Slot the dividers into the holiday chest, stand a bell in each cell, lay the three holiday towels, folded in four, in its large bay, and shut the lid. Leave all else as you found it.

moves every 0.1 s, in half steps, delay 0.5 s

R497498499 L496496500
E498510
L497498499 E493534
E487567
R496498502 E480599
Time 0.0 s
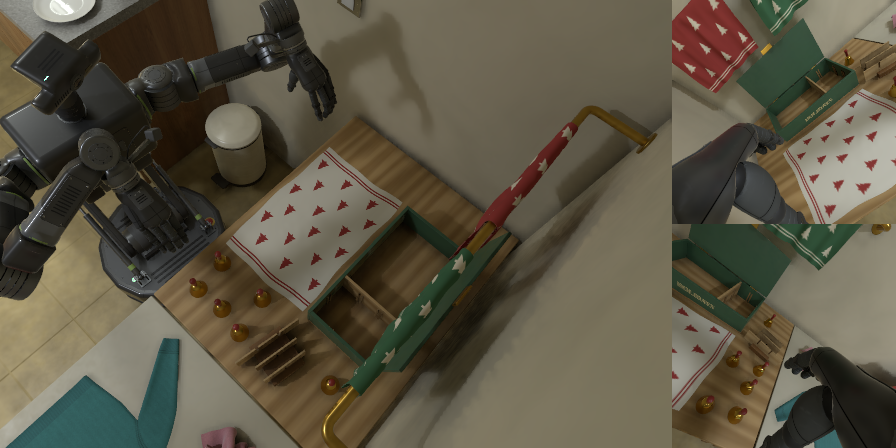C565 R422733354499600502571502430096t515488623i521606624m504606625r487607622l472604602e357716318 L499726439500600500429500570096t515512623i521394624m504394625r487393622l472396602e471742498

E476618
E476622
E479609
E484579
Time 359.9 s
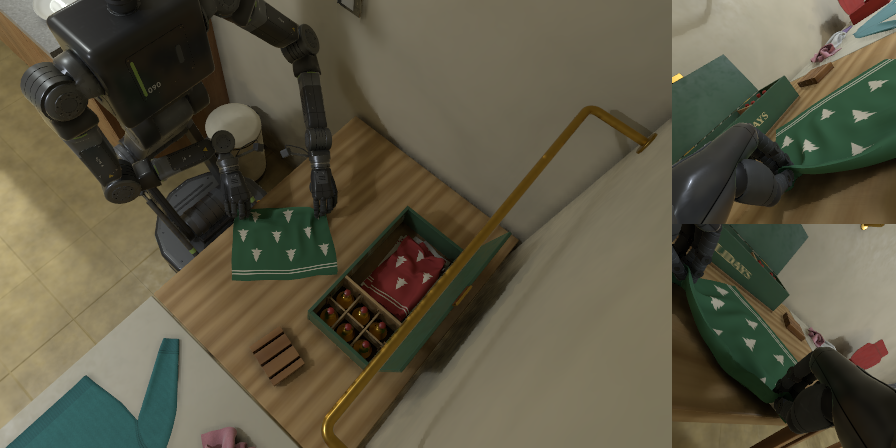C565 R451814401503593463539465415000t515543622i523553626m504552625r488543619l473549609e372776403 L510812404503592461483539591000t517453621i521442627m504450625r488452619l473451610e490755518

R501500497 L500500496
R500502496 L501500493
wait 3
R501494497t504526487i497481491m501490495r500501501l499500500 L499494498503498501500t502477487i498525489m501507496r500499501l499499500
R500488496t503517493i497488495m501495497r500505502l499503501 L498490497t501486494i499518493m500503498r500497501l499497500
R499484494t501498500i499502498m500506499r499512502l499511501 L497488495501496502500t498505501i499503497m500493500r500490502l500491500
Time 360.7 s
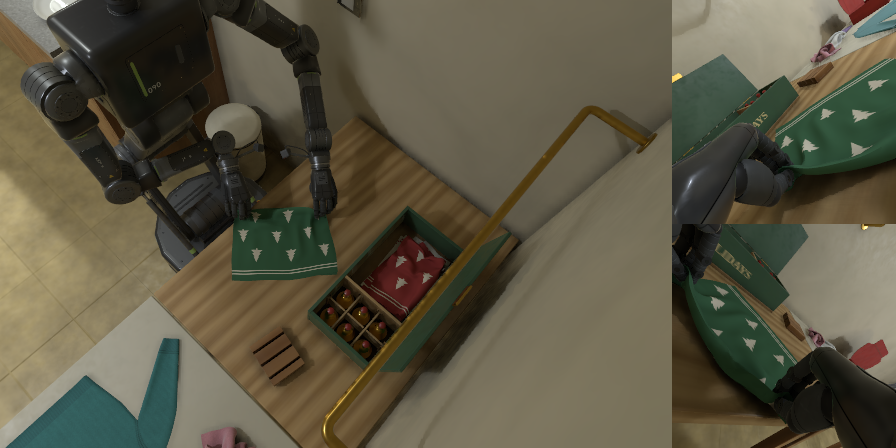C565 R451814401503593463539465415000t515543622i523553626m504552625r488543619l473549609e372776403 L510813404503592461483539591000t517453621i521442627m504450625r488452619l473451610e491755517

R497484495500498500500t501495502i500502499m500504500r500512502l501506500 L497486495501496502500t497509503i498502498m499494501r500492501
R500484496t501487503i500508499m500510500r500514501l500510500 L497484495501496502500t497516503i499497498m500488501r500490501l500490500
R500484496503498501500t501489503i500505500m501505501r500506500l501505499 L500482496t497513503i499499499m500493501r500497500l500495500
R500482496t501490501i500508500m500508500r500508500l500507500 L500482496501496502500t499511501i500493500m500492500r500493500l500492500
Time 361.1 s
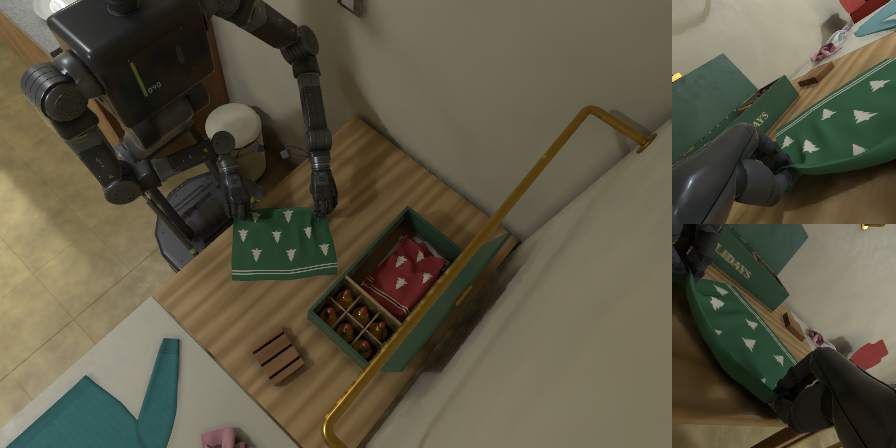C565 R451813400503593463539465415000t514543622i521554626m504552625r488545620l472550609e372776403 L510812403503592462482538591000t518453621i523442627m505450625r488451620l472450609e490756517

R500482496t500498500i500502500m500501500r500502500 L500482496t500502500i500498500m500499500r500497500l500496500
R500482496t500495499i500506500m500506499r500507500l500508500 L499482494503498501500t501505500i500493501m500495500r500492500l500492500
R500484496501498502500t500494499i500506500m500506500r500507500l500508500 L499482494503498501500t500505500i500493500m500494500r500493500l500493500
R500490496t500494500
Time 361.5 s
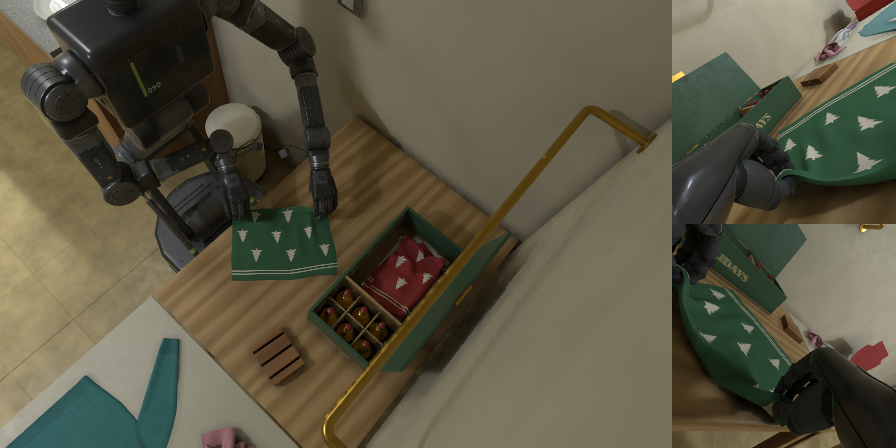C565 R451810400503593464540465415012t515533625i521560625m504561625r488560622l472561609e371776401 L510809403503593462480537590012t515467624i521440625m504439625r488440621l472439609e487757517

R500496496
hold
hold
hold
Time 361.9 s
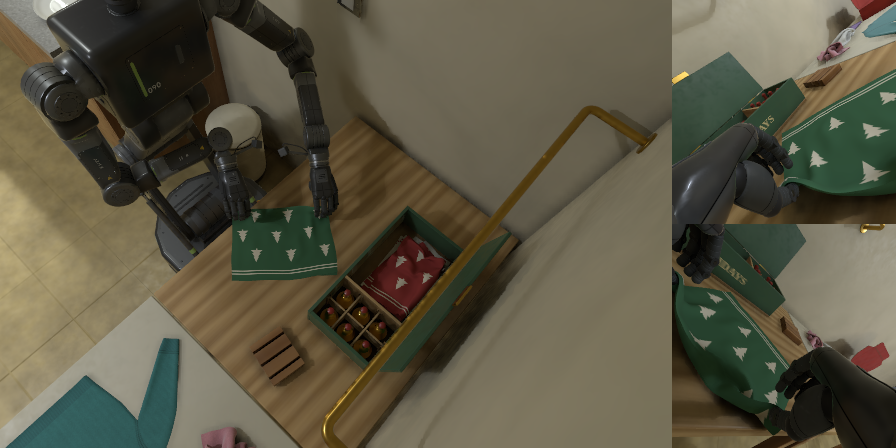C565 R451806399503593464541466415024t515528624i521566625m504566625r488567622l472569609e371776401 L510805402502593464477536591024t515473625i521434626m504434625r488433621l472431610e486758517

R491496505502498499500i500501500m500501500r500501500l500501500 L493496508500498500500t500501500i500499500m500499500r500499500l500499500
R484492509t500498500i500502500m500503500r500502500l500503500 L486492517500496500500t500502500r500498500l500498500
R481486506503494501500i500502500 L480484522502494499500i500498500m500498500r500498500l500497500
R483478503504490500500t500498500i500502500r500502500 L482474521503494498500r500498500
R488472495504486500500t500498500i500502500m500502500r500502500l500502500 L483468519505494497500t501503500i500498500m500498500r500498500l500498500
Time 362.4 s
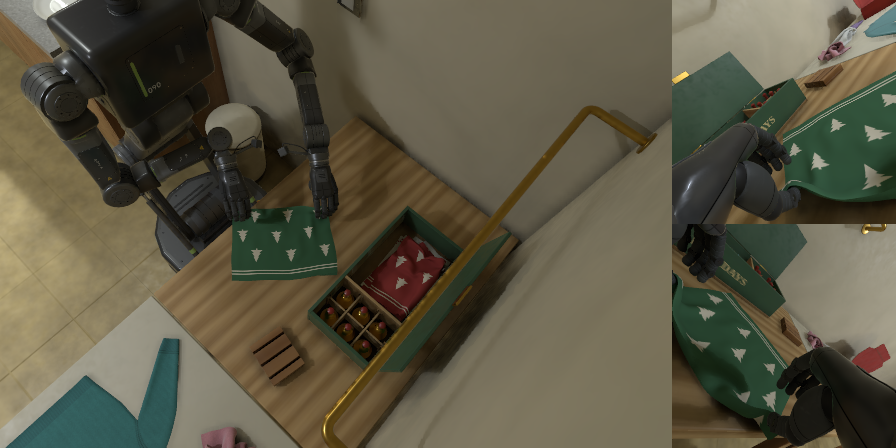C565 R451806399502593464541467415030t515524625i521569625m504569625r488570622l472571609e371776401 L510805402502593464477536591030t515475625i521431625m504431625r488431621l472429610e486758517

R494468485504484500500t500498500i500503500m500502500r500502500l500502500e488494466 L486468512505494497500
R501466477505482502500t500497500m500502500r500502500l500502500 L488468507506492499500t500503500i500497500m500497500r500497500l500497500
R509466470505482502500i500502500m500502500r500502500l500502500e489494467 L491466500506492499500i500498500m500498500r500498500l500498500
R513470465505480502500e489492467 L492468498506492499500t500502500i500498500m500498500r500498500l500498500
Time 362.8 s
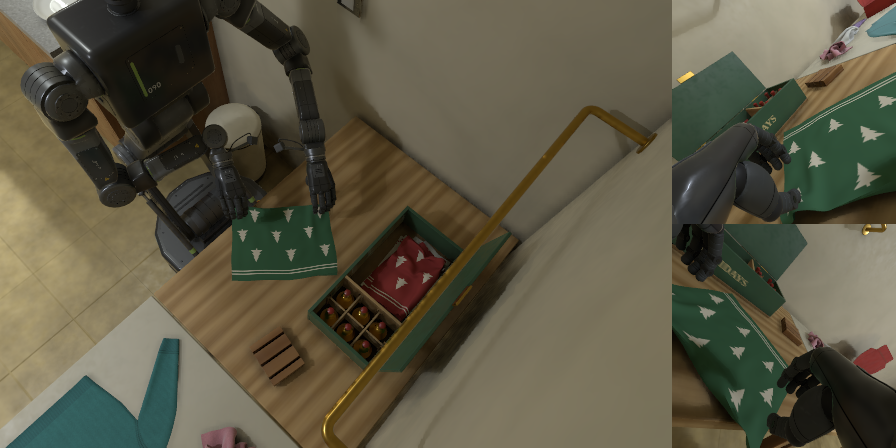C565 R448803400504594467545468416034t515522625i521571625m504572625r488572622l472574609e368776399 L507802407504594465474535590033t514477625i521429625m504429625r488428621l472426610e482760522

R516474463504478503500t500498500i500501500r500502500l500502500 L494472497506492499500l500499500
R520478462504476503500m500501500r500501500l500501500 L494476497506490499500i500499500m500499500r500499500
R523482462505476502500i500501500m500501500r500501500l500501500 L495480496508488498500t500502500i500499500m500499500r500499500l500498500
R525482459505476502500i500501500 L494482494506488499500i500499500m500499500r500499500
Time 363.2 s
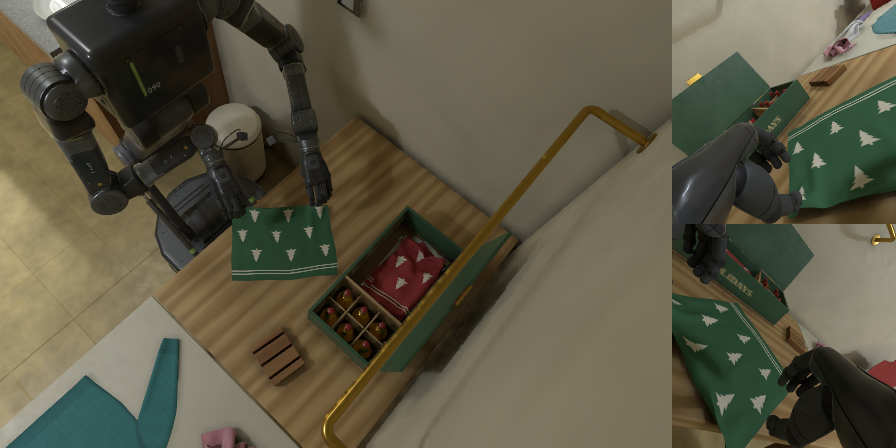C565 R448796396508595471555472422040t515520625i521574625m504574625r488574622l472576609e365775392 L504795409507595469470532590039t515480625i521426625m504426625r488426621l472424610e478761523

R526482456505476502500t501499500i500502500m500501500r500501500l500501500 L495482496506486499500i500498500m500498500r500498500
R526484456505476502500i500501500 L495484496506486499500i500499500m500499500r500499500
R528484459504474503500t500499500i500501500m500501500r500502500l500501500 L494486497506486499500t500501500i500499500m500499500r500499500l500499500
R527484462504474503500t500499500m500501500r500501500l500501500e502470442 L490488494507486501500i500499500r500499500
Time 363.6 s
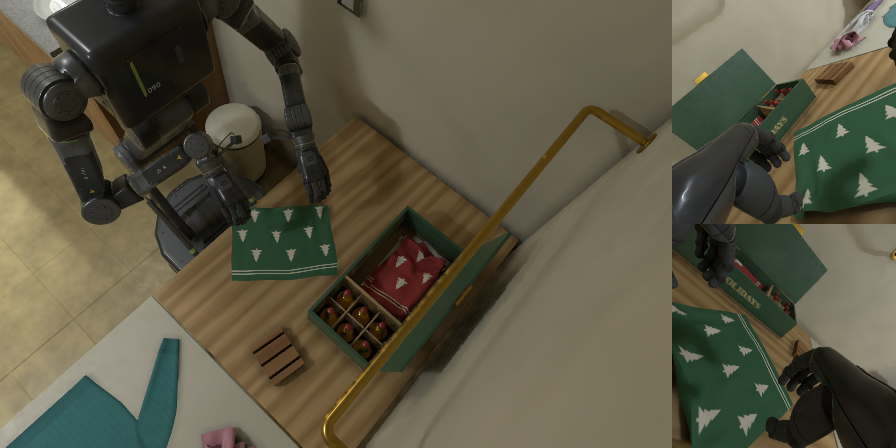C565 R452792389510596475568475431042t514518625i521575625m504575625r488576622l472578609e364772383 L503790409510596474463528589041t515481625i521425625m504425626r488424621l472422610e476764520

R524488464504474503500t500498500i500501500m500502500r500502500l500502500 L487490493505484502500t500502500m500499500l500499500
R525492466504474503500i500501500r500501500 L484490493505482502500i500499500r500499500
R524494469506474503500i500502500r500501500 L483494494505480502500i500499500m500498500r500498500l500498500
R523494471506472503500r500501500 L480494493506480503500i500499500
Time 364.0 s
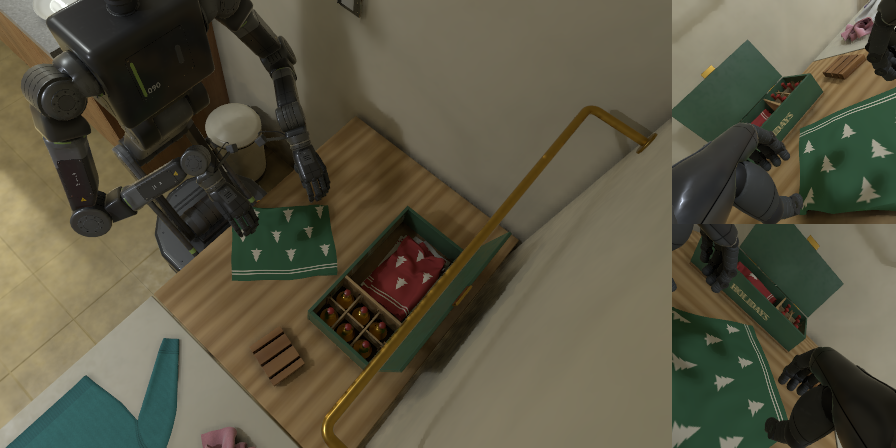C565 R458789380513597481580478444044t515517624i521576625m504576625r487577622l472579609e364767372 L503787408514597479455525586044t515483625i521424625m504423626r487423621l472421610e472767515

R522494470504472503500t500499500m500501500l500501500 L478494494506480503500t500501500i500498500
R521496472504474503500r500501500 L481496495505482502500i500499500
R519496476504478503500t500499500i500501500r500501500 L484498495504484503500i500499500m500499500
R514496481504484503500 L488498495504488503500
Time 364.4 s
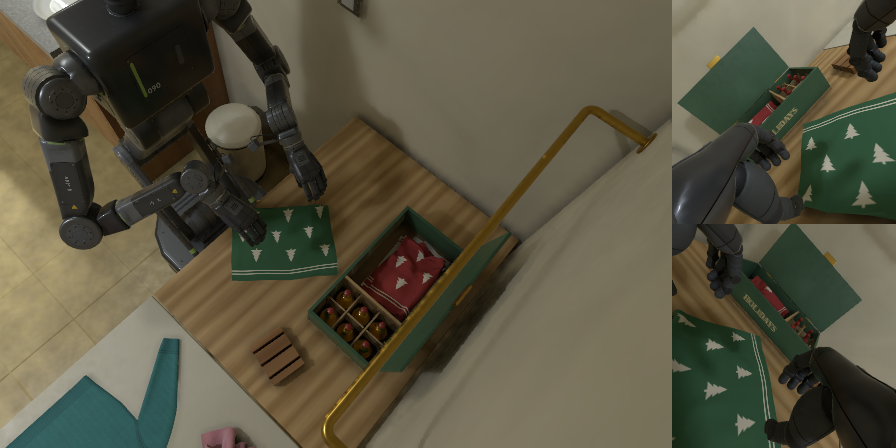C565 R463787373513598486590482459047t515516624i521578625m504578625r487578622l472581609e364761362 L500786407515598485444521580047t515484625i521423625m504422626r487422621l472420610e467771508

R511496487501488502500 L492498498503490501500
hold
L498498501
hold
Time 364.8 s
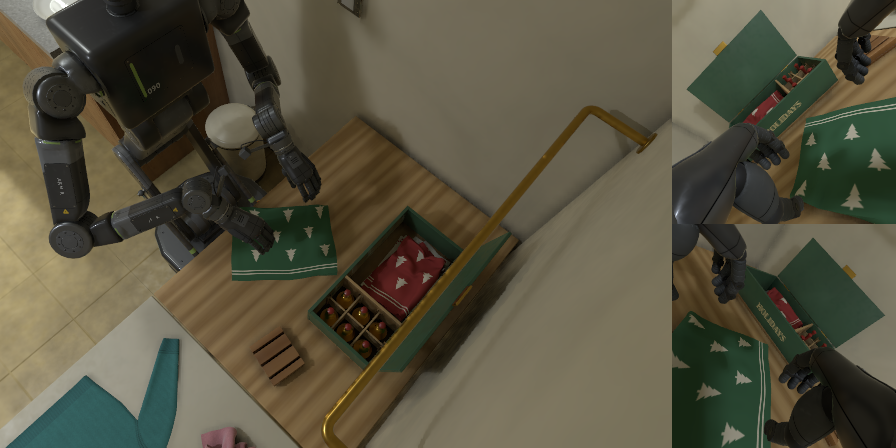C565 R468786367513599492596485476049t515515625i521579625m504579625r487579622l472581609e365754354 L496785407514598490433517572049t515485625i521421625m504421626r487421621l472419610e461773502

hold
R500498500
hold
hold
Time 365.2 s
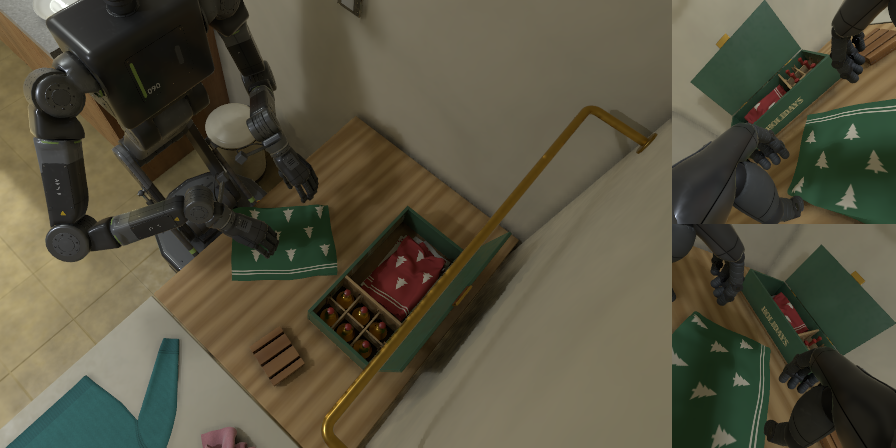C565 R469786365513599493597486482050t515515624i521579625m504579625r487580622l472581609e365752352 L495785406514599492430516570049t515485625i521421625m504420626r487421621l472419610e459774499

R501498502 L501500502
hold
hold
R499500503 L501498502
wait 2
R508506498501492502500t500499500l500501500 L495508498500492504500t500501500r500499500e496502493
R516516496502486503500i500501500m500501500r500501500 L489516497501484506500i500499500l501499500e493502488
R521526493501478506500 L483524494501478506500e493502483
R524532494502474508500t500499500m500501500r500501500l500501500 L479528491501474506500t500501500m500499500r500499500l500499500e494502481
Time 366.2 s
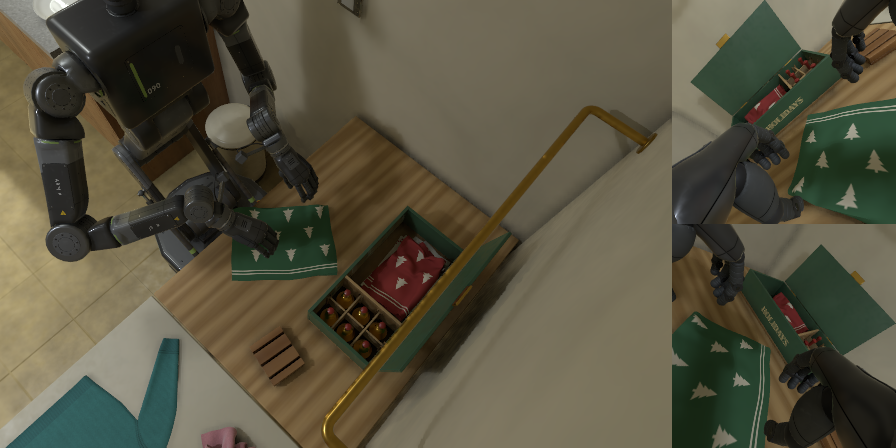C565 R469786365513599493597486481050t515515624i521579625m504579625r487580622l472581609e365752352 L495785406514599492430516570049t515485625i521421625m504420626r487421621l472419610e459774499

R525534491502472508500 L476534490502472508500i500499500e496502477
R526532490501472506500t500499500i500501500m500501500r500501500 L477534492502470508500t500501500r500499500l500499500e498500476
R526532490501472506500 L477534492502470508500e498500476
R526532490502474508500t500499500m500501500r500501500l501501500 L480532493502470508500t500501500i500499500m500499500r500499500e497500474
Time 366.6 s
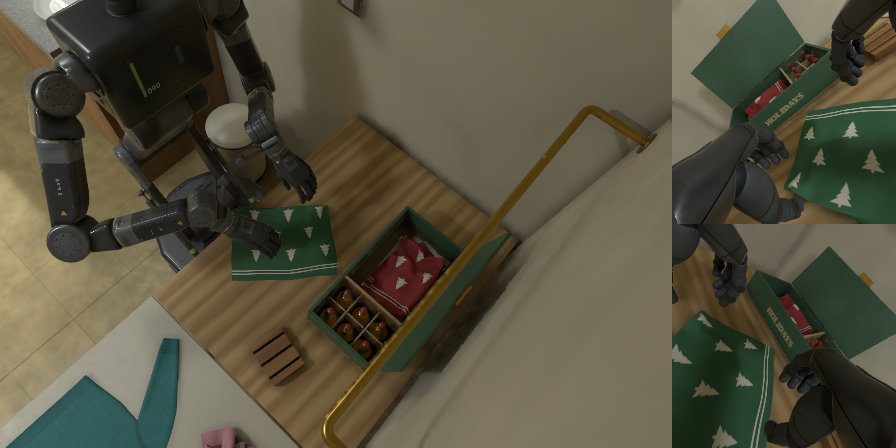C565 R472789364511599495599489491051t515514625i521580625m504580625r487580622l472582609e367751351 L493788406512599494423513562050t515486625i521420625m504420626r487420621l473418610e458774497

R525532488502474508500 L482534492502470508500e486502471
R524532489501474506500t500499500i500501500m500501500r500501500 L480534493502472508500t500502500i500499500r500499500l500499500
R523534492503476505500 L481536495501476506500
R521538493503478505500 L484540495501478506500
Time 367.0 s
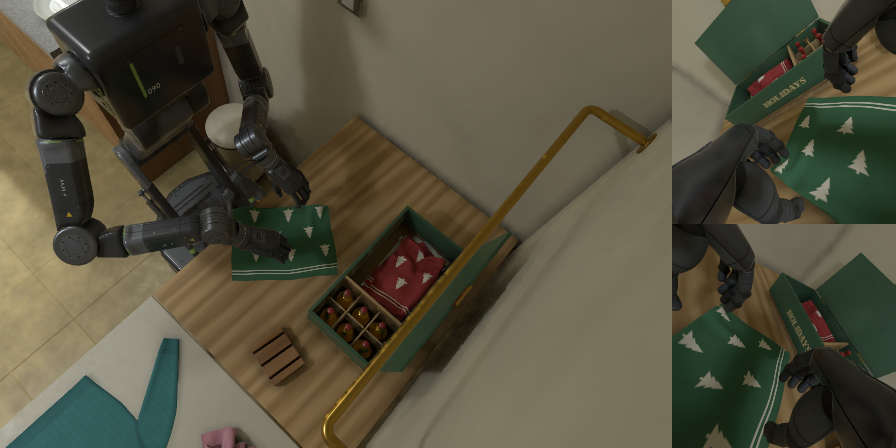C565 R477797362506600497599494511052t515513625i521581625m504581625r487581622l472583609e374747348 L488795404507600497411508545052t515486625i521420625m504420626r487419621l472417610e457775493

R516540496500484504500 L486542496501482506500
R511540499499488503500 L490538499500488504500
R505534502 L496530500
R499524503 L500522500500498500500
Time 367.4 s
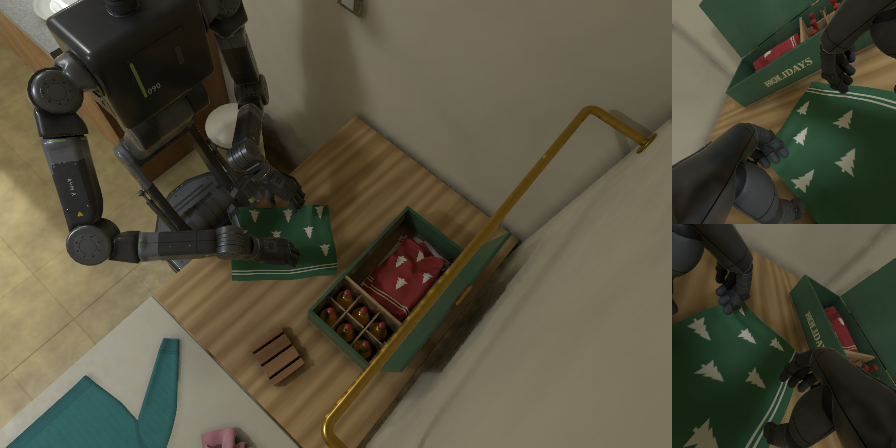C565 R483804360501600500596499529054t515512625i521581625m504581625r487582622l473584609e383745348 L484803403502600499403502526054t514488625i521419625m504419626r487418621l472416610e453775487

L501512502
R498502501
hold
hold
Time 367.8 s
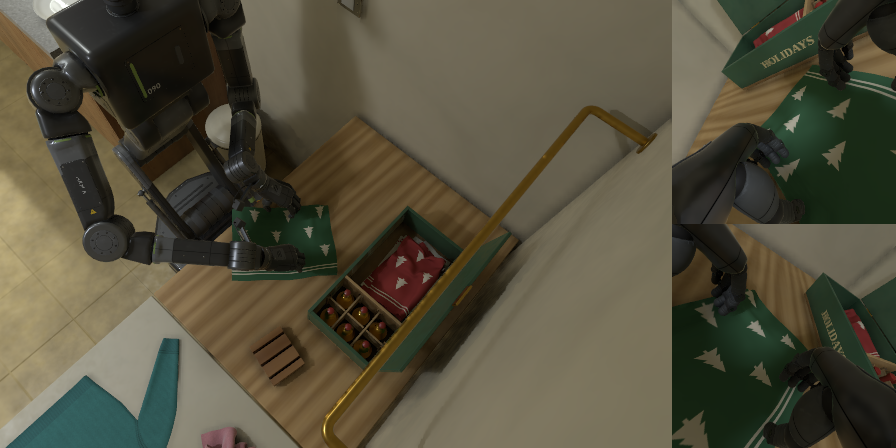C565 R485813359498600501593501538054t515512625i521582625m504582625r487582622l473584609e389746351 L481811402499600500401499517055t514488625i521419625m504419626r487418621l472416610e449776485

hold
hold
R500502500 L498502501
R500504500 L498506501
R499506503 L498506501
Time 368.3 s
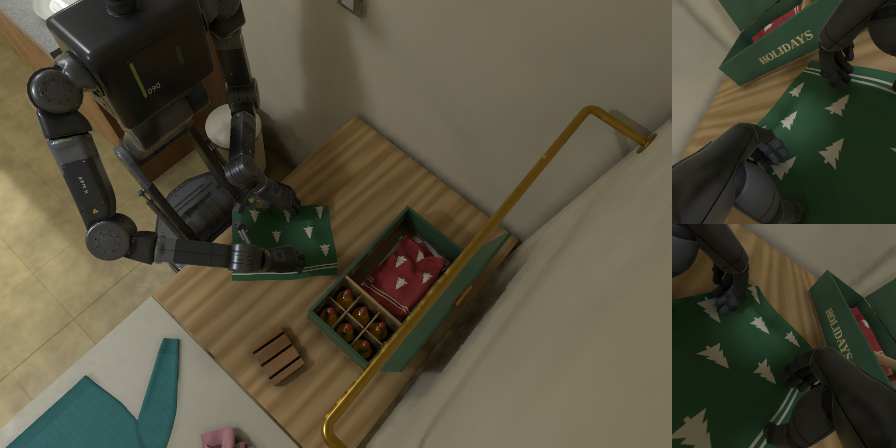C565 R485814359498600501593501538054t515512625i521582625m504582625r487582622l473584609e389747351 L482813402499600500401499516055t514488625i521419625m504419626r487418621l472416610e448776485

R499506503 L501506502
R499506503 L501506502
R501506502 L501506502
R499506503 L498506501
R499508503 L498508501
L498508501
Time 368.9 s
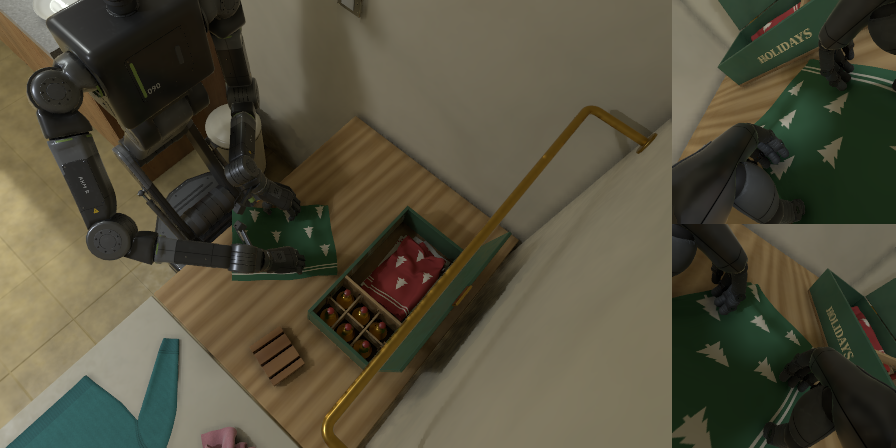C565 R485816359498600501593501538054t515512625i521582625m504582625r487582622l473584609e389747352 L481814402499600500401499516055t514488625i521419625m504419626r487418621l472416610e448776485

Lm501499500
Rt501501500m501502500
Rt501503500i500497500m501498500r500497500l500498500 Lt501497499i500502500m501502500r500503500l500501500
Rt501508499i500496500m500498500r500494500l500494500 Lt501493499i500504500r500506500l500506500
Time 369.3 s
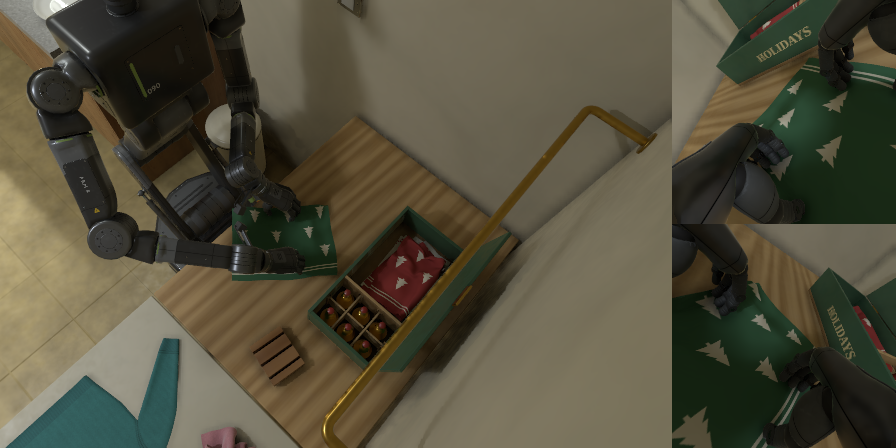C565 R485816359499600500593501538055t515511624i521582625m504581625r487582622l473584609e390747352 L482816402499600500401499516055t515488625i521419625m504419625r487418621l472416610e448776485

Rt502522497i500489499m500494499 Lt502479497i499511499m500505500
Rt503535492i499483497m500491498r500496500l500496500 Lt503467492i499518497m500509498r500505500l500506499
Rt503533491i499482497m500489498r500496500l500496500 L499508503t503469491i499519496m500511498r500505500l500505500
Rt501519494i500487498m500490499r500493500l500493500 Lt501482495i500514498m500510499r500507500l500507500
R497506499t499501501i500495500m500494501r500491500l500491500 Lt499501502i500505500r500508500l500508500
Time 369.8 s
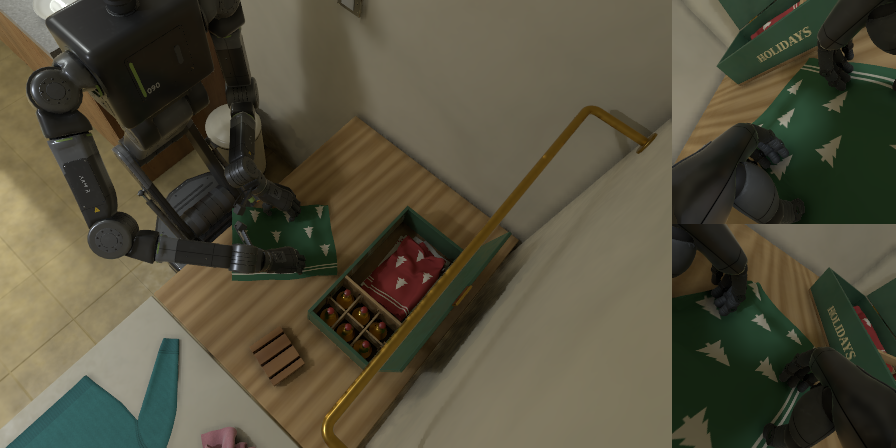C565 R485816359498600500593501538053t515512624i521580625m504580625r487580622l473581609e390747352 L482816402500600500401500516052t515486624i521419625m504419625r487421621l472418610e448776485

Rt498492505i500499501m500496501r500491500l500491500 L497504504t498509505m500504502r500508500l500508500
Rt498490505m500497501r500493500l500493500 L497506504t498510504i500499501r500507500l500507500
R496508497t499491504i500501501r500495500l500495500 Lt499508503r500505500l500505500
Rt499494502m500498501r500497500 L497508504t499506502i500498501r500503500
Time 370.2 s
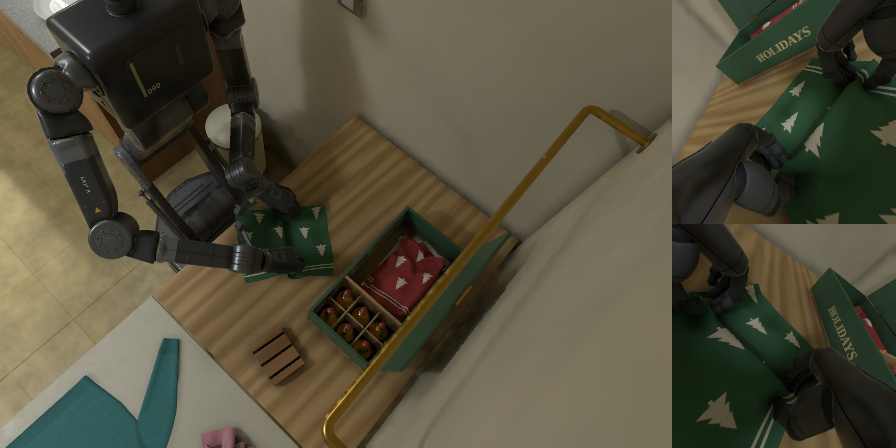C565 R486817359499600501593501538006t518546617i520563623m504569623r487573622l473575609e390748353 L482816402500600500401500516004t518454617i520438622m504430623r487428621l472425609e448776485

Rt499493502i500504501m500501501r500501500l500501500 Lt500507502i500496501m500499501r500499500l500499500
Rt499488502i500508501m500504501r500507500l500507500 Lt500510502i501492502m500496501r500493500l500493500
R495510498t499485502i501510501m500507501r500510500l500510500 Lt500513502i501490502m500494502r500490500l500490500
Rt499485502i501509501l500509500 Lt499513502i501490502m499493502l500491500
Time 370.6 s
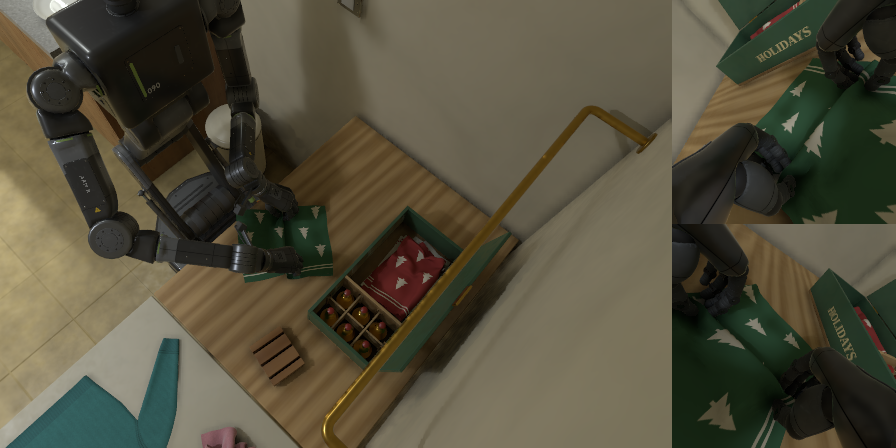C565 R486817359499600501593500538012t516537622i520562624m504566624r487564622l473565610e390748353 L482816402500600500401500516012t516463622i520438623m504434624r487436621l472435609e448776485

Rt499486502i501507501m499506501 Lt499513501i500489501m499493501r500495500
R497510499t500488502i500505501r500502500 L501508502t500512501i500490501
R497510499t500489501i500504501m499504501 Lt500510501i500490501m499494501
R496510497t500497501i500499501m500499501r500497500l500498500 Lt500502501i500497501m500500501r500503500l500502500
Rt501507499i500497499m500499499r500495500l500495500 Lt501489498i500503500m500501500r500506500l500506500
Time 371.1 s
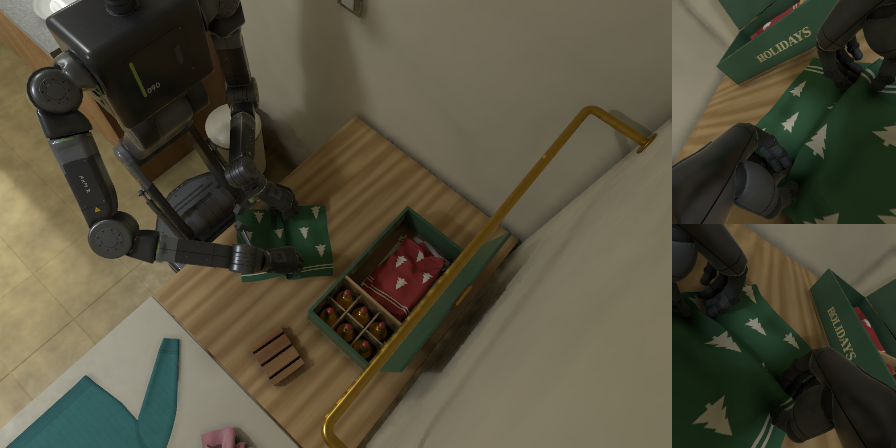C565 R486817359499600501593500538025t515529623i521569625m504570625r487570622l473572610e390748353 L482816402500600499401500516023t515471623i521434624m505432624r487430621l472428609e448776485

Rt502521496i500490498m501495499 L499508503t502475494i500511498m500505499r500505500
R496508500t503533489i499484495m500492497 L499506503t504464488i500517496m500508498
R498508501t503531488i499484496m500491498r500499500l500498500 L499506503t503472489i500516496m500508498r500502500l500502500
Rt502521491i499487496m500492498r500497500l500496500 L499506503t502483493i500512497m500508499r500504500l500504500
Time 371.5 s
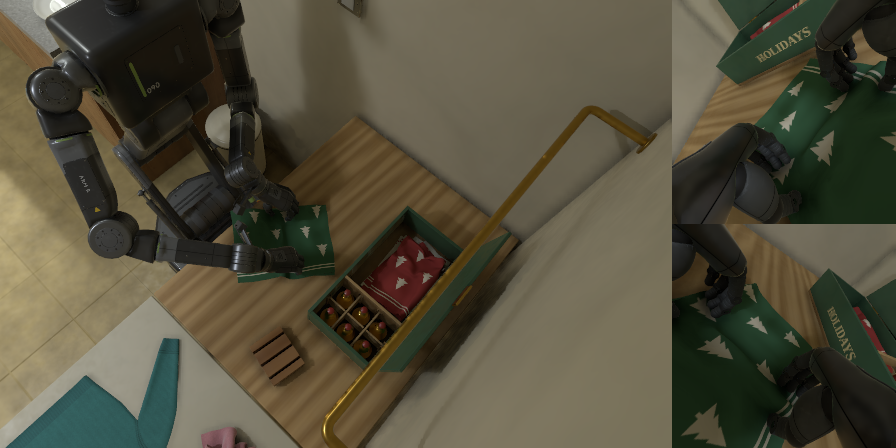C565 R486816359499600500593501538038t515521624i521574626m504574625r487573622l472575610e390747352 L481816402499600499401500516037t515480624i521429625m504427625r487427621l472425609e448776485

Rt501510496i500491498r500496500 Lt501493498i500508498r500505500l500505500
R497506499t500507498m500495500r500496500l500496500 L499506503t500498501i500506499m500502501r500505500l501505500
Rt500502500i500494499m500497500r500496500l500496500 Lt499503502i499505499r500505500l501505500
R499508498t499498502i500496500m500498501r500497500 L501508502t499506503i499503500m500499501r500504500
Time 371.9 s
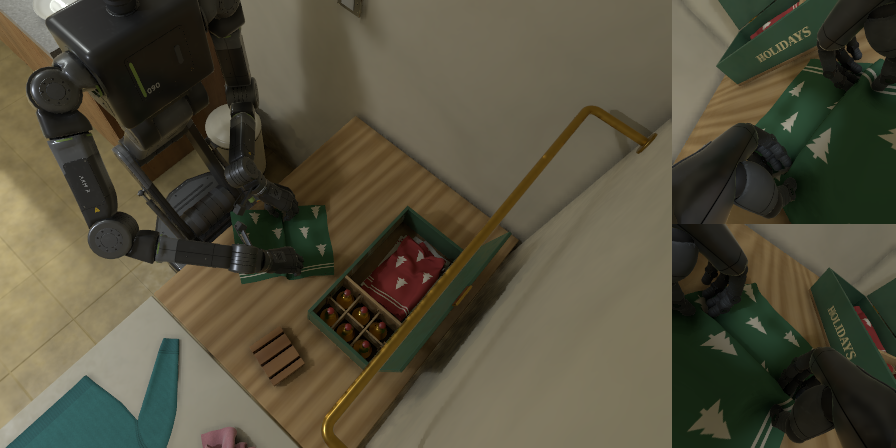C565 R485817359499600501593501538006t517544619i521562623m504568623r487568622l472570610e390748353 L482816402499600500401499516002t517453618i521440623m504433623r487432621l472430609e448776485

Rr500497500l500497500 Lt499506503r500504500l500503500
R496510497t499501500i500496499m500498500 Lt499507503i500500501m500499501r500501500l499500500
Rt500506498i500494499m500497500r500498500l500498500 Lt499510504i501497502m500499502r500499500l500498500
Rt501516493i499489497m500494499 Lt500502501i500498501r500501500l500501500
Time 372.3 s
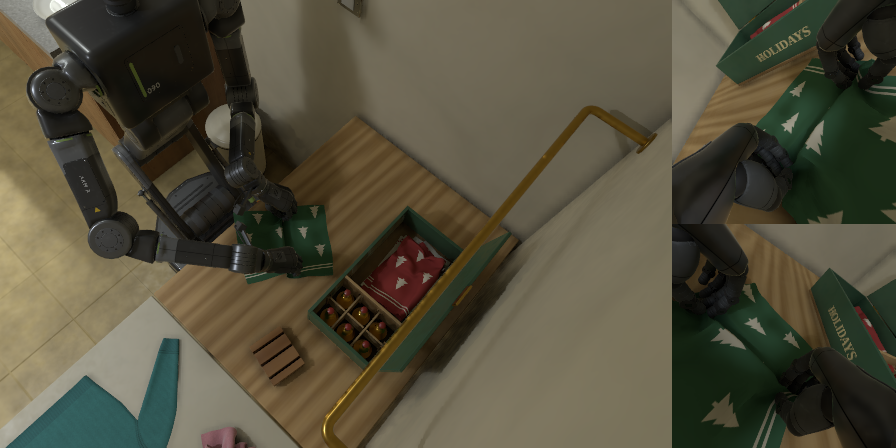C565 R485817359499600501593501538002t517547619i521562624m504564623r487564622l472566610e390748353 L481816402499600500401500516000t517453619i521439624m504439623r487437621l472436609e448776485

R496508497t502520490i499486495m500493498 Lt501488496i500504499m500502500r500502500
Rm500492498r500498500l500499500 Lt502479491i500509496m500505498r500503500l500503500
Rt502520490i500485495l500498500 Lt502481491i500510496
Rt502521489i500484494r500498500 L497508504t503478489i499513495m500506498
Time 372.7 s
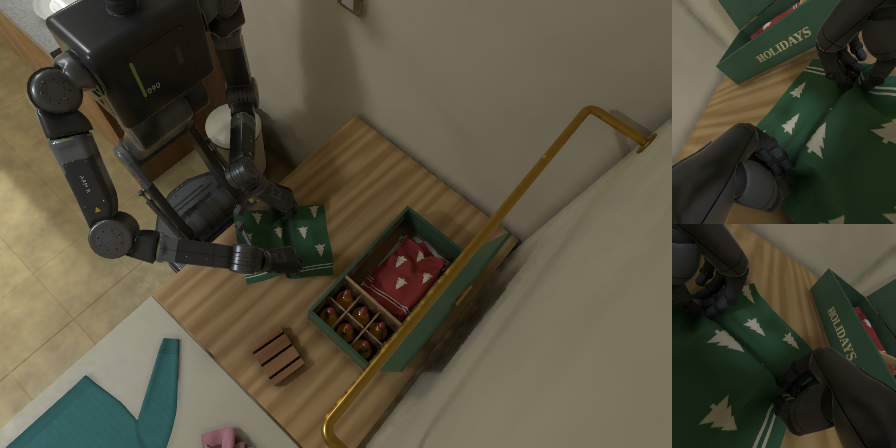C565 R486817359499600501593500538003t517544620i521560624m504563624r487561622l472562610e390748353 L482816402500600499401500516005t516460622i521441624m504439624r487440622l472439609e448776485

Rm501493497r500498500l500498500 Lt503478488i499514495
Rt502522488i499483494m501492497
Lt504478489i499515495m501505498r500502500l500501500
hold
